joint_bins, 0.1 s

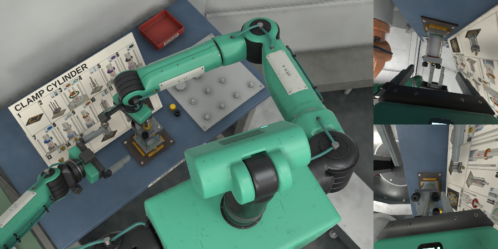R joints 78 13 -94 99 -103 85 -25, 501 48 149, 0 0 -100, 93 37 0, 27. L joints 44 64 -84 114 -5 21 55, 463 135 138, 26 -94 -21, 96 26 0, 110. Torso joints 762. Base. Camera -90 230 1436, 36 -22 -91, -46 -89 4

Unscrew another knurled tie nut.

126 128 130 128 127 130 158 63 128 128 128 128 128 128 128 255 128 128 128 128
